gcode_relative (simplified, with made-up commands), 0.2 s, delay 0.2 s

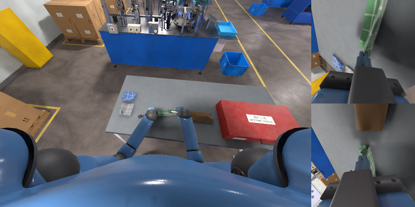R 512 -189 882, 52 1 -85, -85 -3 -52, 2. L 504 31 884, 52 1 -86, -86 -3 -52, 2. Base. Head 0 58. Camera 100 0 1682, 53 0 -85, 0 -100 0

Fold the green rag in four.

T1 G91 G1 X-14.3 Y0.1 Z-13.0 A0.0 B-3.4 C-0.2 S1.6
T2 G91 G1 X-15.0 Y0.1 Z-13.9 A0.1 B-3.5 C0.0 S1.5
